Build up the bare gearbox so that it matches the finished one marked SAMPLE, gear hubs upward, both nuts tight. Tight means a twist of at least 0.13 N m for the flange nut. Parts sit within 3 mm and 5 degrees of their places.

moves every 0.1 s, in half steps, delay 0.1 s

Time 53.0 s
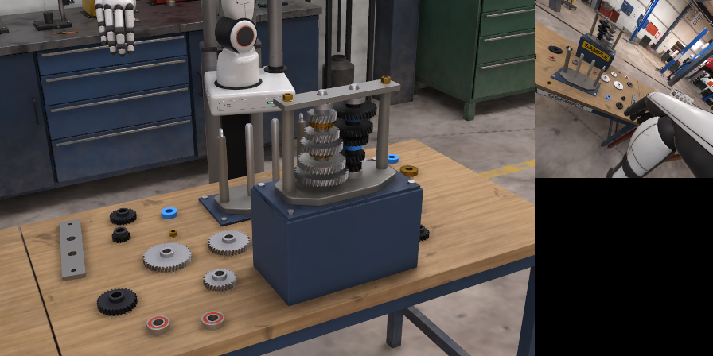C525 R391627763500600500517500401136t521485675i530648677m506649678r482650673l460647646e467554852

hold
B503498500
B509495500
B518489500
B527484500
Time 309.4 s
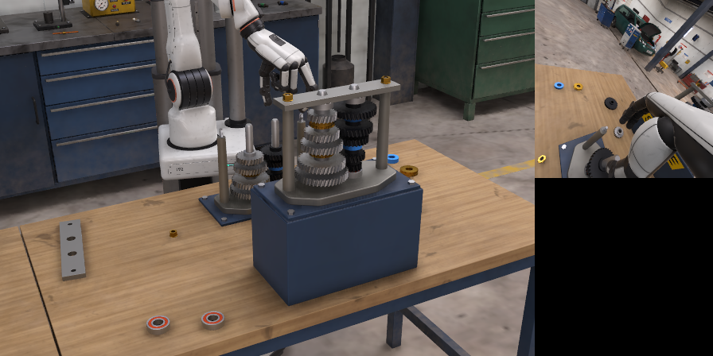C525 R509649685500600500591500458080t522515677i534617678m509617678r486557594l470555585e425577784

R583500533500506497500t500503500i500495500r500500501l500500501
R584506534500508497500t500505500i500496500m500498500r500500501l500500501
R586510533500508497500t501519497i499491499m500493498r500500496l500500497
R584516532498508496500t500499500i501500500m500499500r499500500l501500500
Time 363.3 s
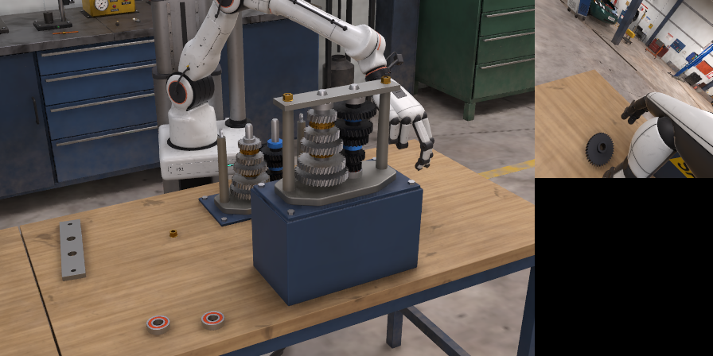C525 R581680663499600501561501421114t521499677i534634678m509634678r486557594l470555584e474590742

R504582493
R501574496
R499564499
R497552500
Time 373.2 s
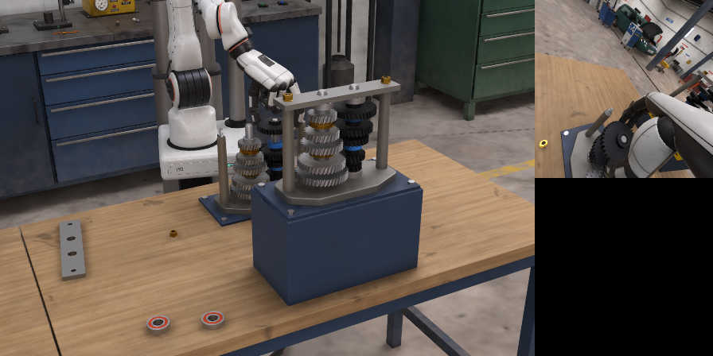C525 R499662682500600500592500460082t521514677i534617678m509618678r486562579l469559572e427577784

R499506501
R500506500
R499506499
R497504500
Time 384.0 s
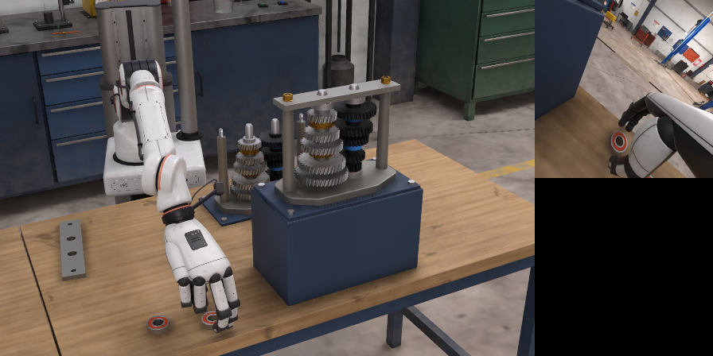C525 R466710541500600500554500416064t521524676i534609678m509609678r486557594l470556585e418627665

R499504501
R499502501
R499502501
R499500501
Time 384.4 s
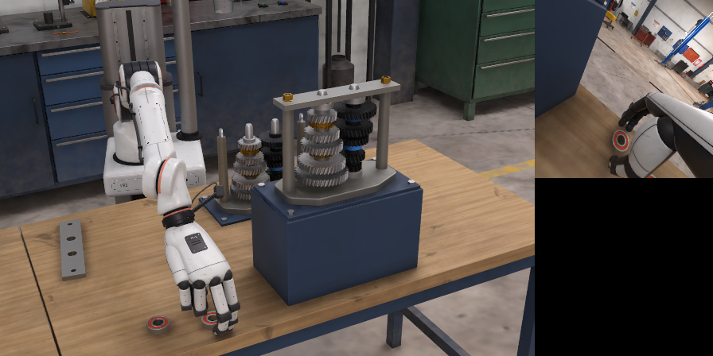C525 R466712541500600500554500416064t521524676i534609678m509609678r486557594l470556585e418627665

R499500501
R499502501
hold
R497504503
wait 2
R499502501
hold
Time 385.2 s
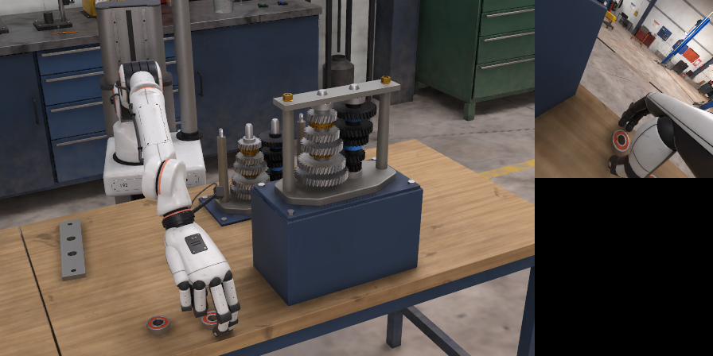C525 R466712541501600500554499416064t521524676i534609678m509609678r486557594l470556585e418627665

hold
Rt500503500i500497500m500498500
Rt500508500i500491500m500492500
Rt500512500i500488500m500488500
Rt500511500i500487500m500488500
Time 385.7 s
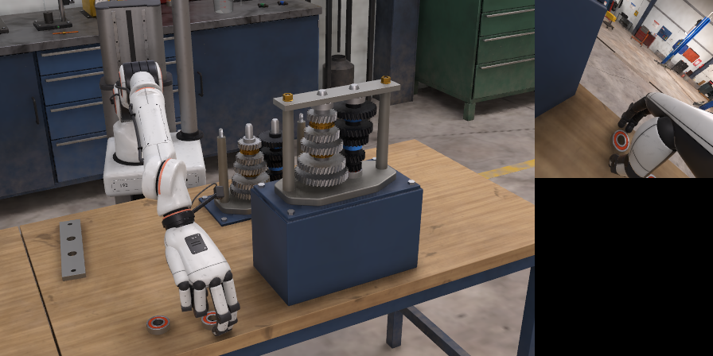C525 R466712541500600500554500416054t521527677i534603678m509603678r486557594l470556585e418627664

Rt500511500i500494500m500495500
R499500504t500504500i500500499m500495500
Rt501511497i499493498m500495498r500500498l500500498
R499502501t502524493i498485496m500488495r500500496l500500496
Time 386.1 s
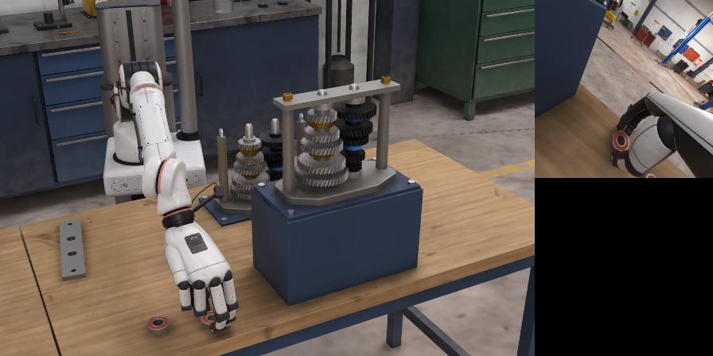C525 R466712541500600500554500416041t521534677i534597678m509596678r486557594l470556585e418627665

Rt503535489i497480495m499483493r500500496l501500496
R499500501i498482495r500500496l501501496
Rt504536489i498481495m499483494r500500496l501501496
R499498501r500501496
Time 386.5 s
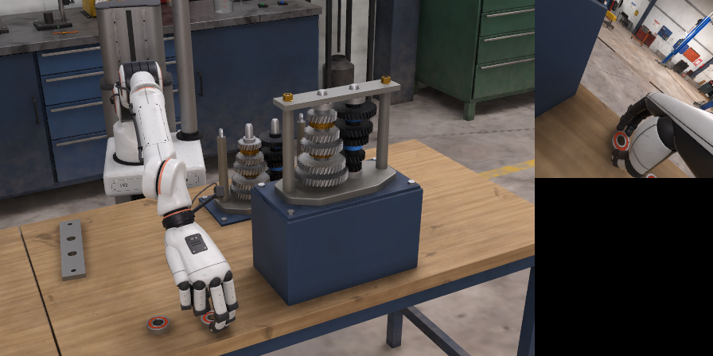C525 R466712541500600500554500416037t521535676i534594678m508594677r486557588l470556579e418627665

R499496501t503535489r500501496l500501497
R499494501t503533489i497483495m501485494r500501496l500501497
R499488501t503531491i497484496m501486495r500501496l500501497
R499482501t502530492i497485496r499501497l500501497
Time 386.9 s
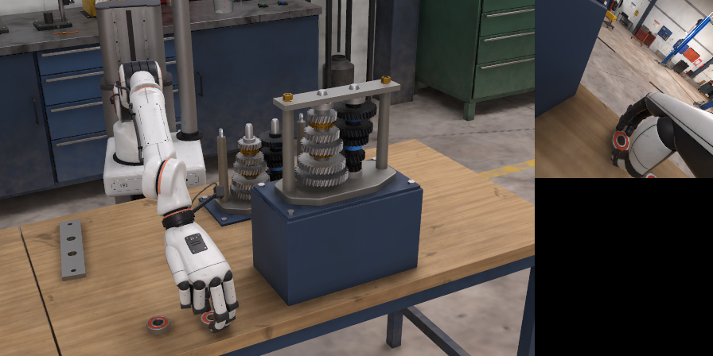C525 R466712541500600500554500416037t522536676i535593678m508594677r486558583l470558575e418627665

R499472501t502529492m500486495r499501497
R496462504t502527493i497486496m500487496r499502498l500501498
R492446512t501525493i497487496m500488496l500501499
R484434521t501524493r500502499
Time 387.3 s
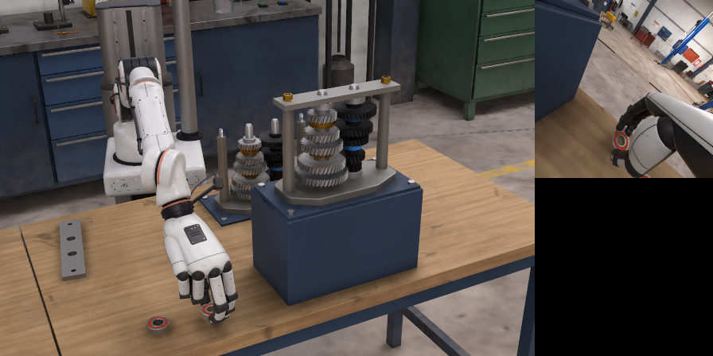C525 R466706542500600500554500416037t522536676i535594678m509594678r486560580l469559572e417625666

R471430536t501524494
R459434549
R454442558t501525493
R450450563
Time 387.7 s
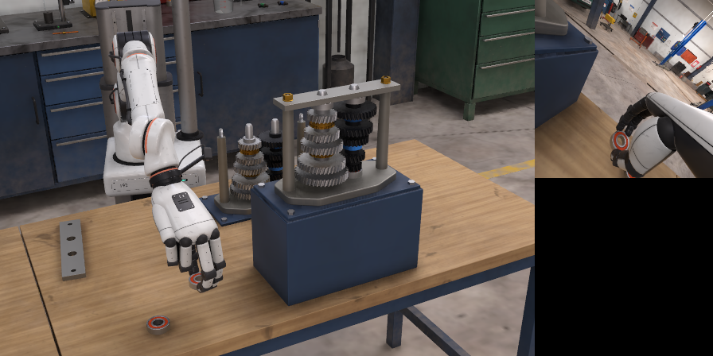C525 R459692550501600499554499416037t522535676i535594678m509594678r486561579l469560572e414611674

R450454568
R458454572t502526493i497486496m500487495
R465454576
R470456580
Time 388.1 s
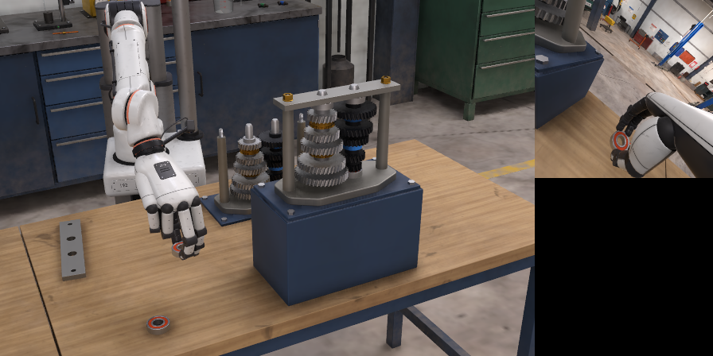C525 R450682565501600498554498416037t522535676i534594678m509594678r486561579l469560572e408595688

R477456584504498501500
R484458585504496501500
R487458584504494501500t502527492
R488458586504492501500
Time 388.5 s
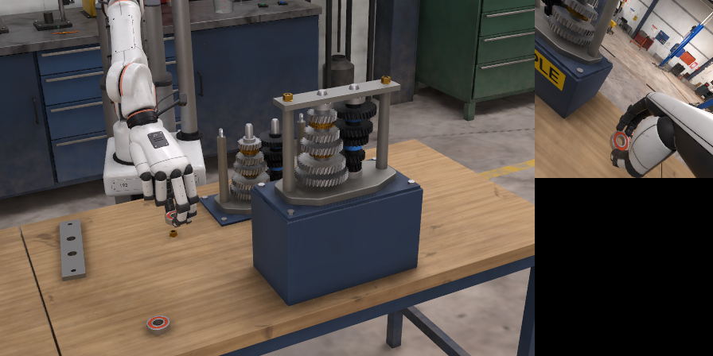C525 R445673583501600498555498417037t522535676i534594678m509594678r486561579l469560572e404584705

R488456586504490501500
R487458584503488500500
R488460586503486500500
R494460585504486501500
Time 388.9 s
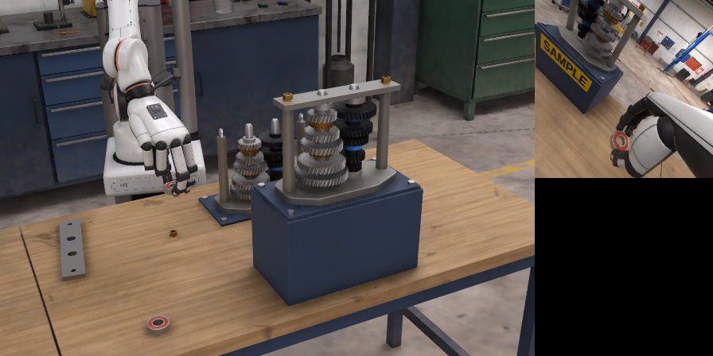C525 R443664601501600498561498421037t522536676i534594678m509594678r486561579l469560572e400578722

R501460586504486501500
R511464584504484501500
R524468585504484501500
R535470584503484500500
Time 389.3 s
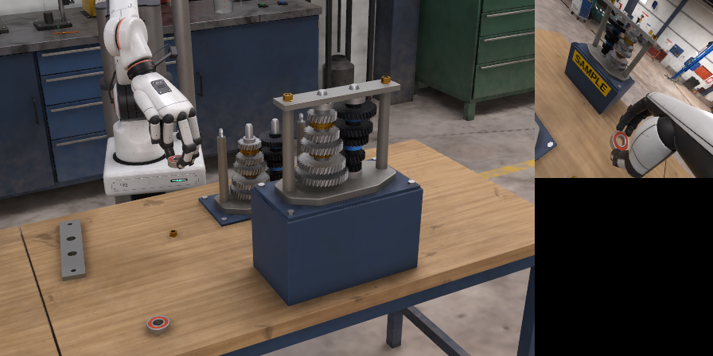C525 R444656619501600499569499428037t522536676i534594678m509594678r486561579l469560572e397576739

R540472581503484500500
R545476579503484500500
R547478576503484500500
R549478578503484500500
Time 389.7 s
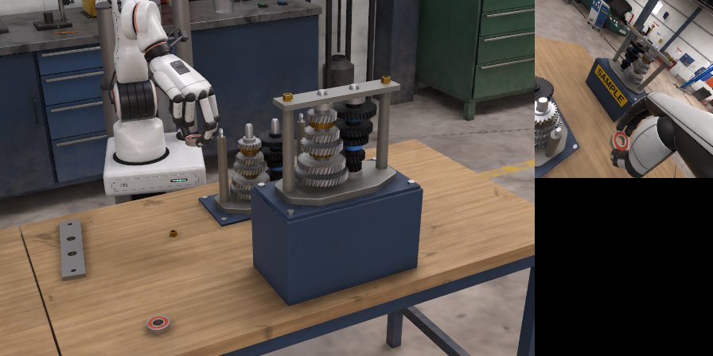C525 R453651637501600499577499436037t522536676i534594678m509594678r486561579l469560572e394576752

R553480576503484500500
R558484573503484500500
R562488568503484500500
R566492567504484498500
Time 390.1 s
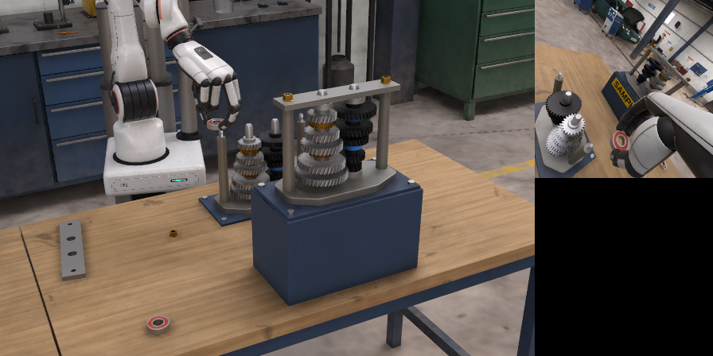C525 R466647653500600499584500446037t522536676i534594678m509594678r486561579l469560572e388577759

R568494562503486497500
R573496562501488499500
R572498561501490499500
R570500559503490497500t501527493i497485496
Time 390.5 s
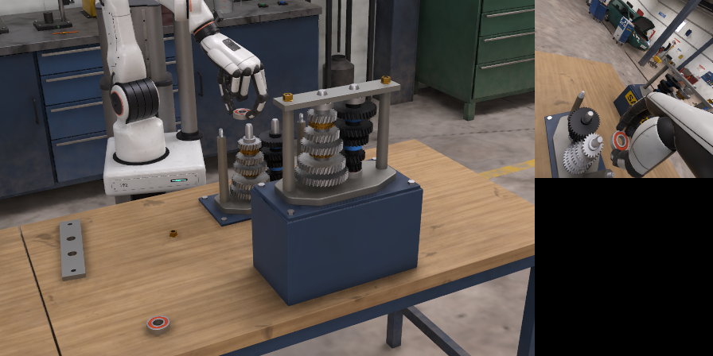C525 R481647667499600499589500454037t522536676i534594678m509594678r486561579l469560572e384578758

R566500555503492497500
R560504550501494499500
R549510541500496497500
R537518530
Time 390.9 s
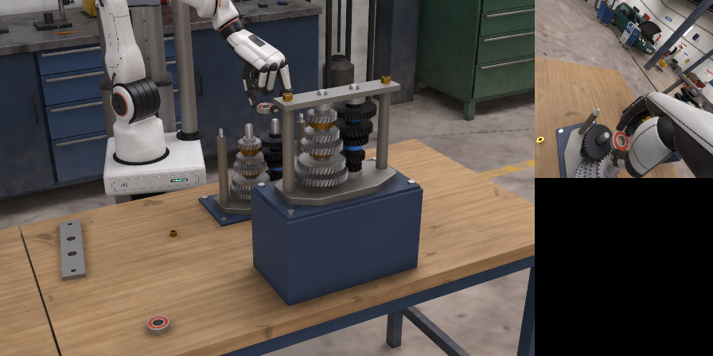C525 R495648678499600500591501459037t522536676i534594678m509594678r486561579l469560572e384577753

R521522519
R509520508
R501510501t501526493i498486496
R499504501
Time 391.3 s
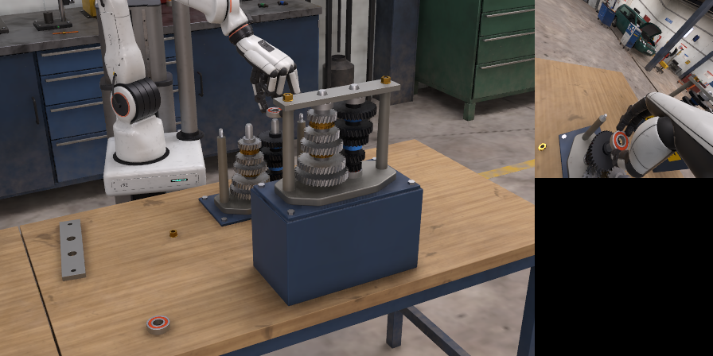C525 R500652682500600500591500459037t522536676i534594678m509594678r486561579l469560572e384577751

hold
hold
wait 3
R497498497
hold
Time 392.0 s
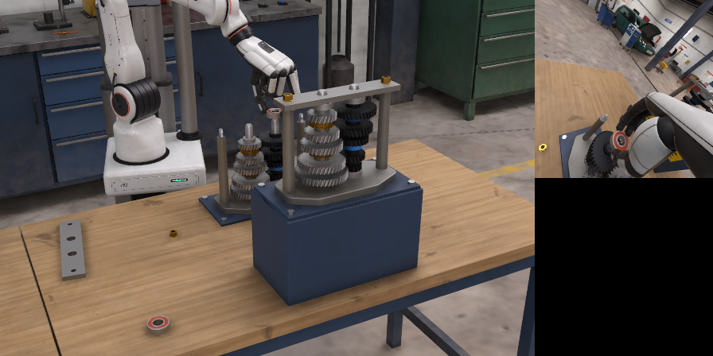C525 R500653682501600500591499459037t522536676i535594678m509594678r486561579l469560572e384577751

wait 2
R497500500
R497504500
R497508500500498500500
R497508500
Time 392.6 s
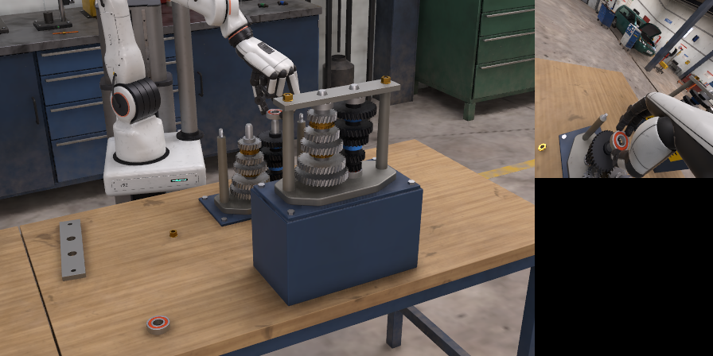C525 R499653681500600500591499459037t522536676i535594678m509594678r486561579l469560572e384577751

R497508500
R497508500
R497508500
R497508500
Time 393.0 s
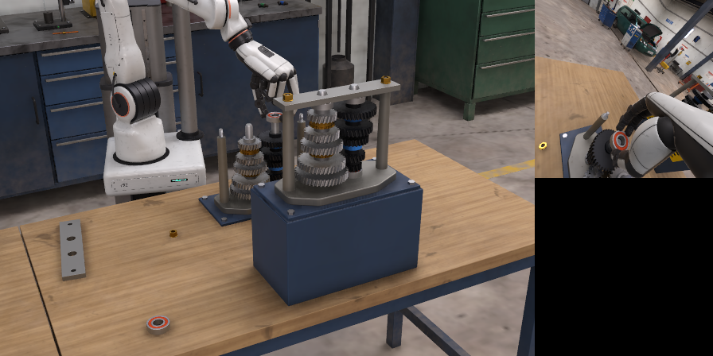C525 R499656681500600500592500460037t522536676i535594678m509594678r486561579l469560572e385577751

R497508500
R497508500
R497506500
R497506500
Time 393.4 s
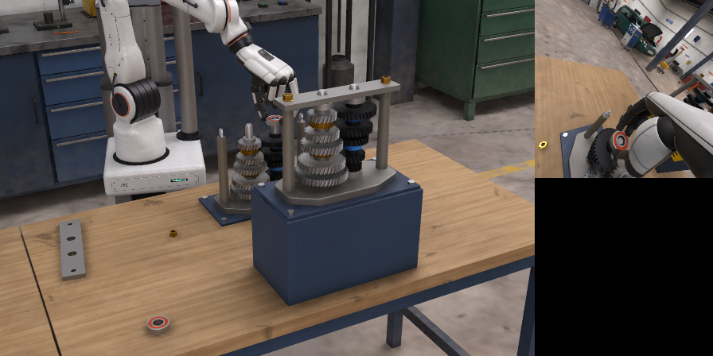C525 R499658681500600500592500460037t522536676i535594678m509594678r486561579l469560572e385577751

R499508499
R499508499
R497508500
R497508500
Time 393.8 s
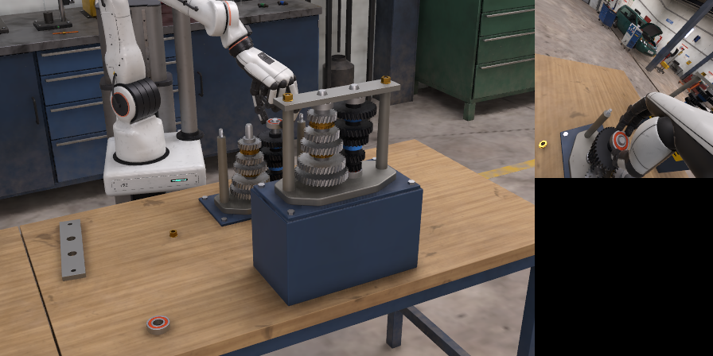C525 R499660681500600500592500460037t522536676i535593678m509594678r486561579l469560572e385577751

R497510500
R497510500
R497508500
R497508500
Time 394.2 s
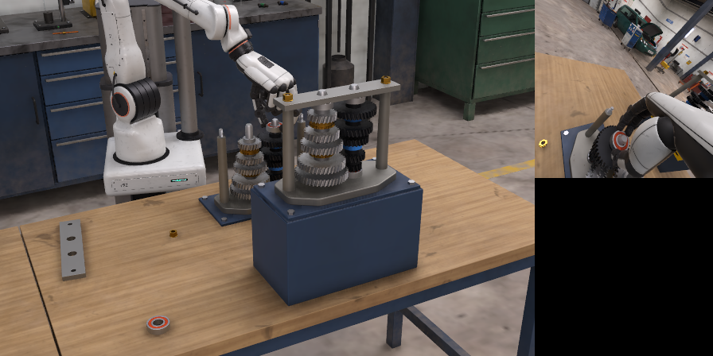C525 R499662681500600500592500460037t522536676i535593678m509594678r486561579l469560572e386577751

hold
hold
R499498499
hold
Rt501522495i497488497m500489496
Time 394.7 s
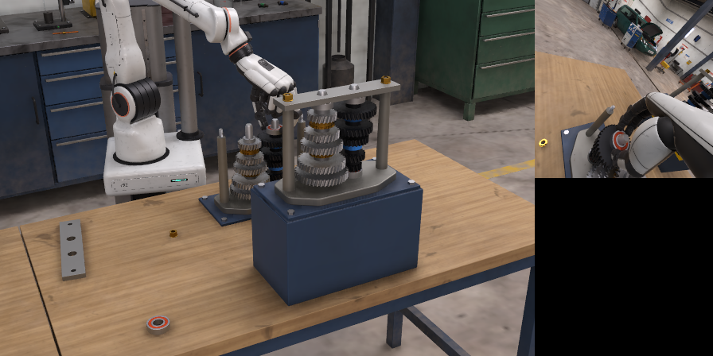C525 R499664681500600500592500460037t522536676i535593678m509594678r486561579l469560572e386577750

R497498500t500509498i499495499m500495498
Rt500499500i500501500m500501500
hold
Rt500499500i500502500m500502500
Rt500499500i500502500m500502500
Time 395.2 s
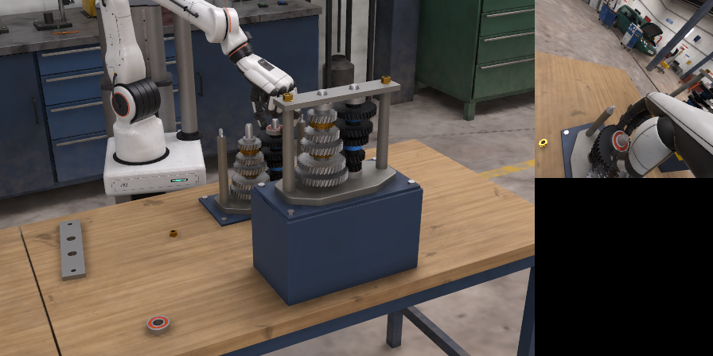C525 R499664681500600500592500460042t522533676i535596678m509597678r486561579l469560572e386577750

Rt500496500i500505500m500505500r500500501l500500501
Rt500490500i499511500m500510500r500499502l500499502
Ri499511500m500511500r500497509l501497507
Rt500495500m500507500r500498506l501498505
Rl501498507
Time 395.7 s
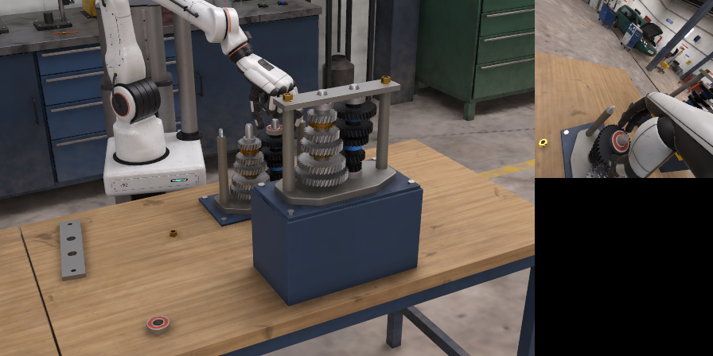C525 R499664681500600500592500460062t522524676i534608678m509608678r486558585l469557577e386577750

Rr500498505l501499506
Rl501498504
Rr500499504l500500502
Rr500500503l500500501
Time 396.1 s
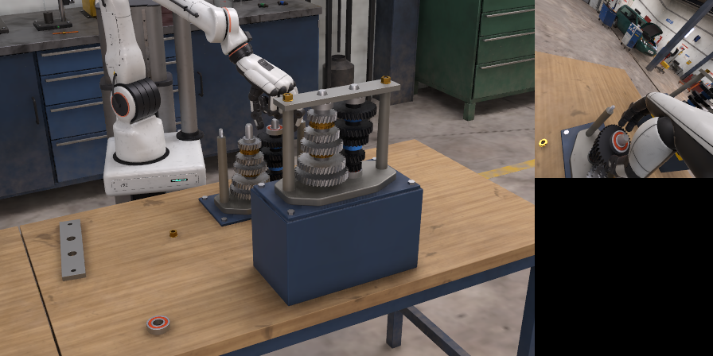C525 R499664681500600500592500460064t522523676i534609678m509609678r486556591l470555583e386577750

R497490500r500501502
R497480500
R499468501
R500462500
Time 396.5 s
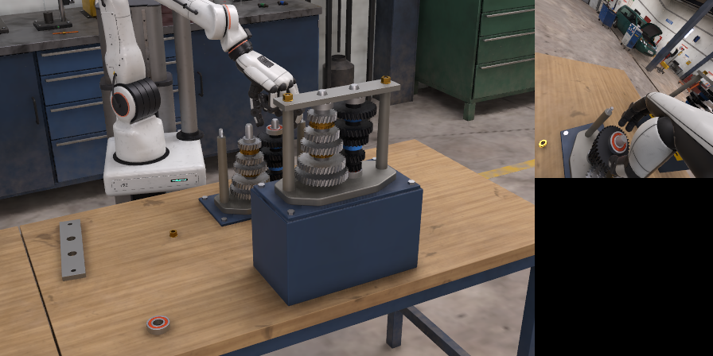C525 R499661681501600500592499460064t522523676i534609678m509609678r486557593l470555584e385577751

R499456499
R497454500
R497466500
hold
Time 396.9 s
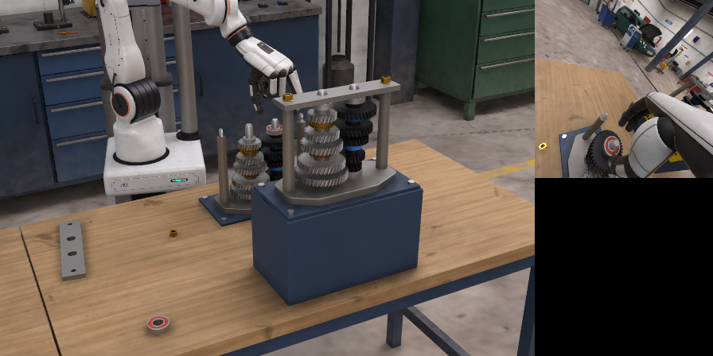C525 R499652681501600500592499460064t522523676i534609678m509609678r486557593l470555584e384577752

R500498500
hold
R496498499
R484492485500502500500
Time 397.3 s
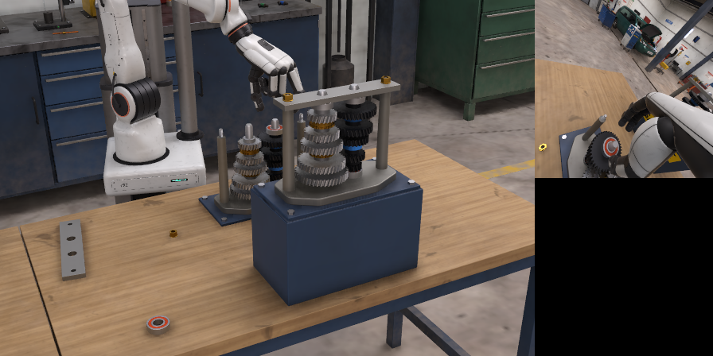C525 R499651681500600500592500460064t522523676i534609678m509609678r486557593l470555584e384577752

R469482465500504500500
R454478449501506499500
R445482441500508500500
R438488437500510500500
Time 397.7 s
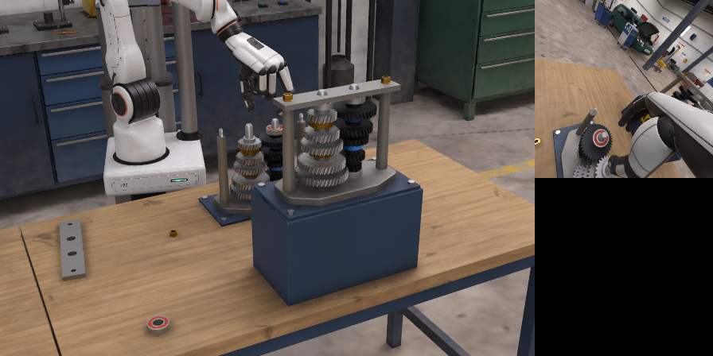C525 R492648673501600500590499457064t522523676i534609678m509609678r486557593l470555584e384577753

R435492435500512503500
R435496435500514503500
R434500433499514501500
R434504433499514501500
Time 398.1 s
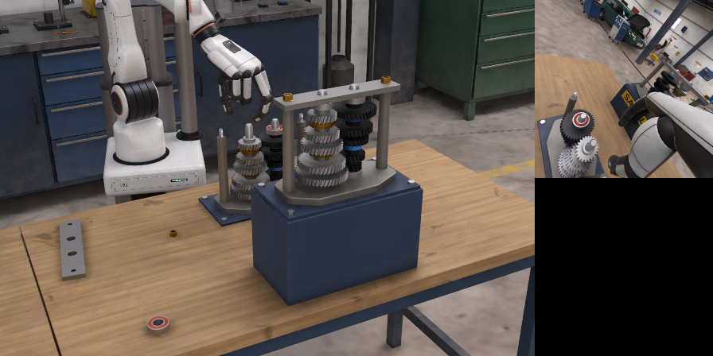C525 R478647659501600501586499449064t522523676i534609678m509609678r486557593l470555584e387577756

R435506435500514503500
R440510431500516503500
R446514428497516503500
R451520425497516503500
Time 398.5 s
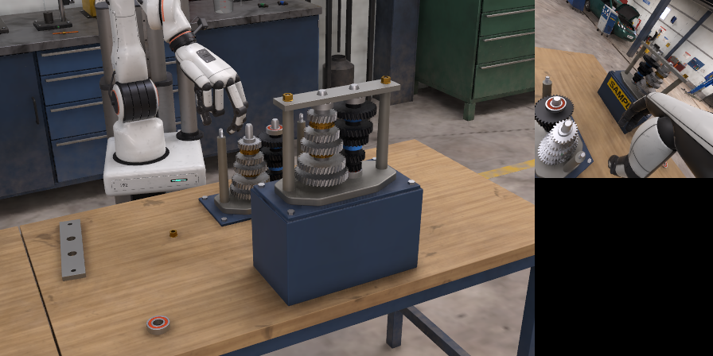C525 R465648644501600501580500439064t522523676i534609678m509609678r486557593l470555584e391576754

R456524423499516501500
R463530422499518501500
R467534420499518501500
R471534421497516500500
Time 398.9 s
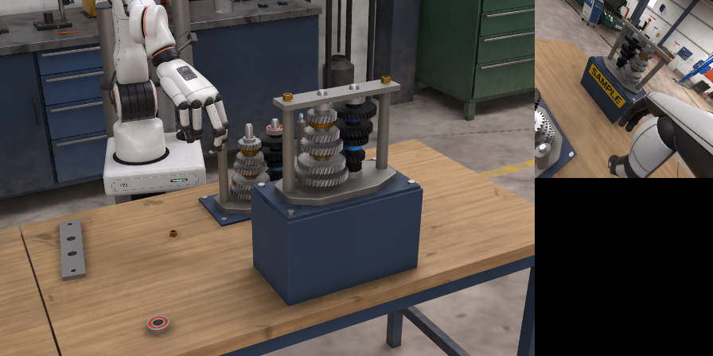C525 R456654627501600502571501430064t522523676i534609678m509609678r486557593l470555584e396576745

R471534424496516502500
R473534422496516502500
R472534420497516500500
R472534420497516500500
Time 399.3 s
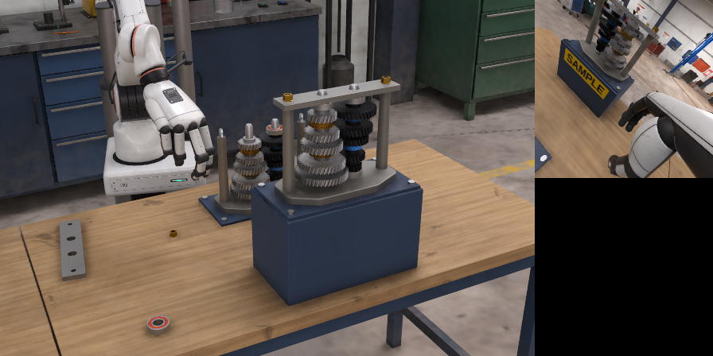C525 R449662610501600501563501422064t522523676i534609678m509609678r486557593l470555584e399576732

R473534422497516500500
R471534421496514502500
R471534421496512502500
R473534422497512500500
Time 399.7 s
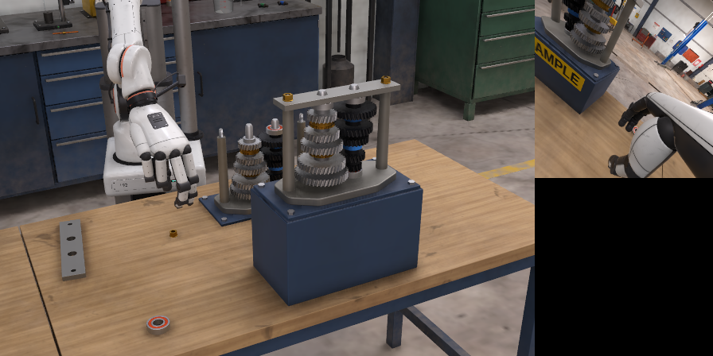C525 R443669592500600501554501416064t522523676i534609678m509609678r486557593l470555584e402579717

R473534422497512500500
R474534421497510500500
R477534421497508500500
R482536420496506502500
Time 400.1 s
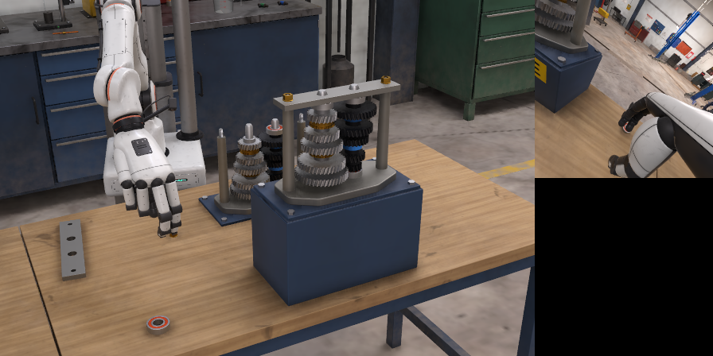C525 R437677575501600502547502412064t522523676i534609678m509609678r486557593l470555584e403586702

R488536420
R498540421
R506542420
R514546421
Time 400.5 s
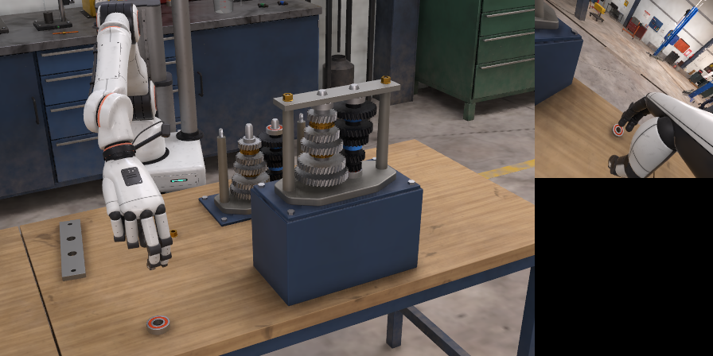C525 R434686557500600502545502411064t522523676i534609678m509609678r486557593l470555584e403596686

R518548425496502499500
R517554438
R517558451
R512556468
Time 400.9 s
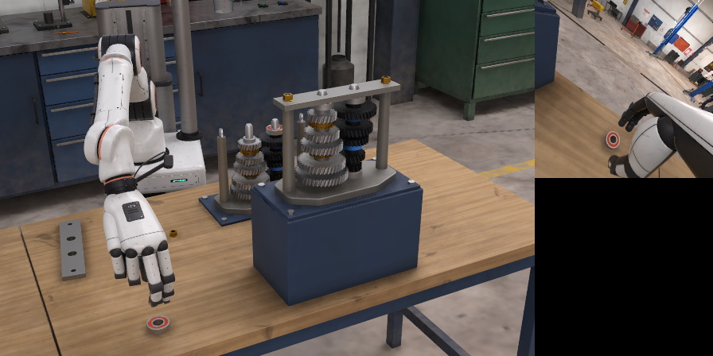C525 R437697542500600502545502410064t522524676i534609678m509609678r486557593l470555584e405612671

R509550484
R505540494
R504528498
R503514500
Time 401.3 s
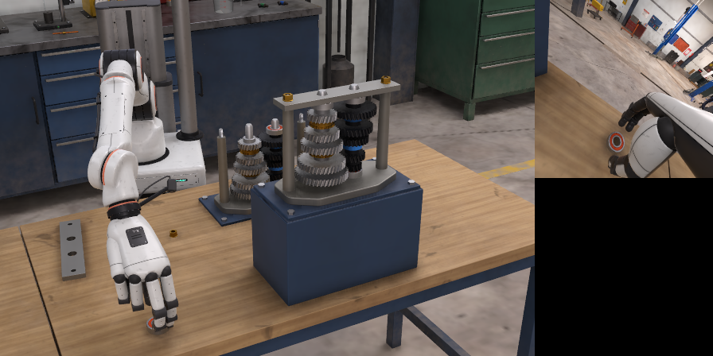C525 R438707539500600501545501410064t522524676i534609678m509609678r486557593l470555584e406620666

hold
hold
hold
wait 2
R500498503
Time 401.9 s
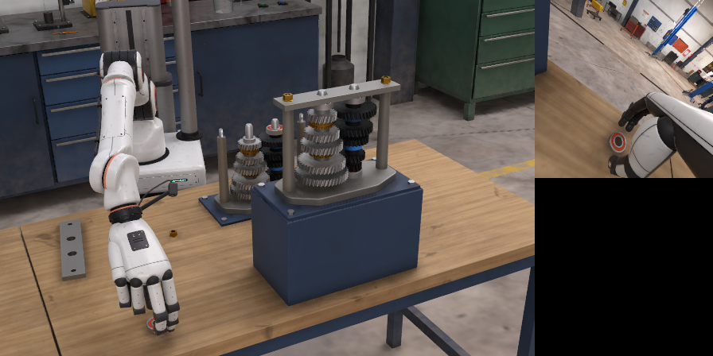C525 R439709538500600500545500410064t522524676i534609678m509609678r486557593l470555584e407621666

R502498504
hold
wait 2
R499500501
R497504500
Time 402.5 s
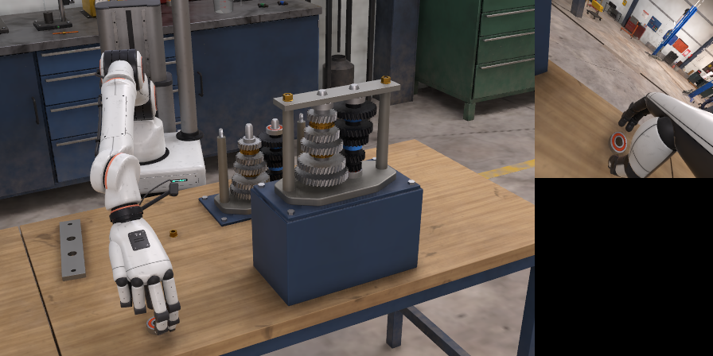C525 R439709539500600500545500410064t522524676i534609678m509609678r486557593l470555584e407620666

R496508499
R496508499
R499508501
R500506503
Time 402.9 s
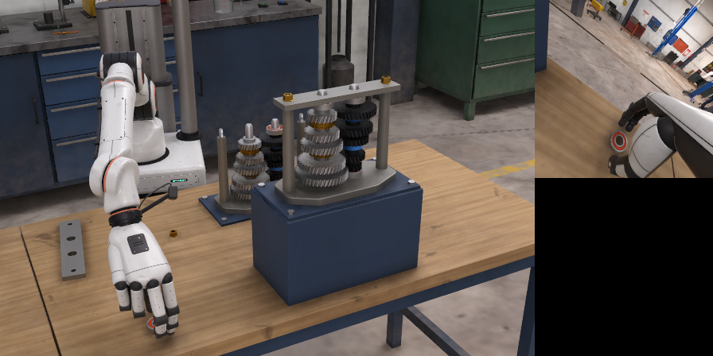C525 R438711538500600500545500410064t522524676i534609678m509609678r486557593l470555584e406621665

R500506503
R499504501
R499502501
R499500501
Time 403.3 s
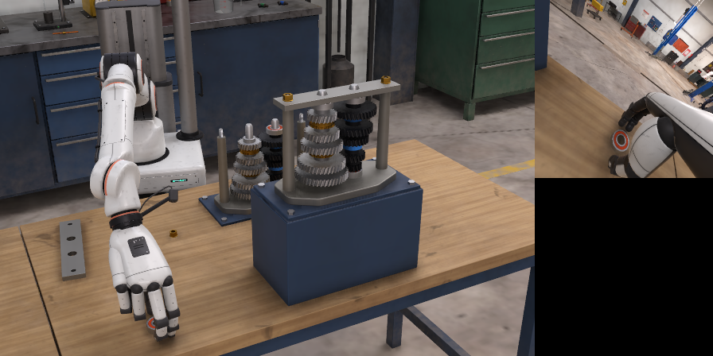C525 R439712538500600500545500410064t522524676i534609678m509609678r486557593l470555584e407622665

R499502501
R499502501
R499504501
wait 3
Rt499501500i500501500
hold
Rm500501500
hold
Ri500502500
Rt500505500i500496500m500496500
R499502501t500510500i500490500m500490500
